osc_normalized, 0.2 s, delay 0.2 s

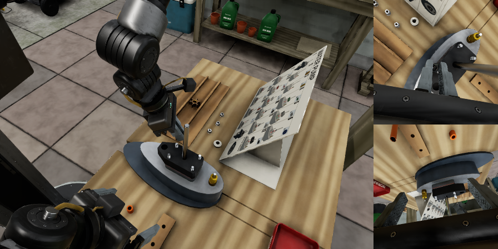R 466 -8 992, 17 56 -81, -96 29 0, 110. L 483 225 973, 41 15 -90, 33 -94 0, 12. Base. Camera 602 -128 1468, -18 61 -77, 94 34 5

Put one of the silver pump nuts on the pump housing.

[0.000, 0.000, 0.000, 0.000, 0.000, 0.000, -0.99, 0.000, 0.000, 0.000, 0.000, 0.000, 0.000, 0.99, 0.000, 0.000, 0.000]
